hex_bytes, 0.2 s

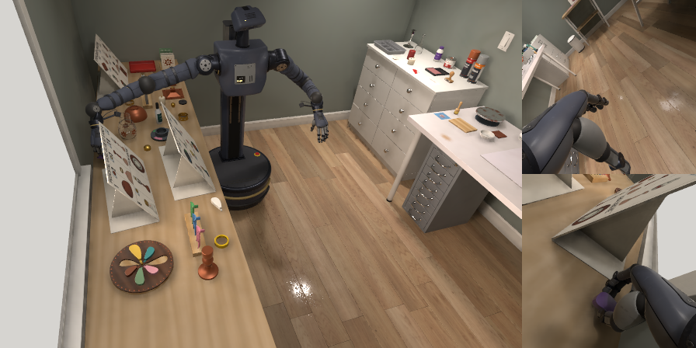R -678 1098 1356, 0 100 0, 37 0 -93, 25, tips 15 27 124, 24 67 125, 6 66 125, -10 40 59, -21 40 53. L 419 1162 1741, 0 100 0, -32 0 95, 96, tips 15 12 123, 21 -106 124, 4 -106 125, -13 -107 122, -28 -104 102. Base. Camera 1890, 5 65 76, 100 -7 0

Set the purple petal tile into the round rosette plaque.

82A79875E800800800E56800800800800800800800800800800800800800800800800800800800800800000800800800800800800800800800800800800800800800800800800
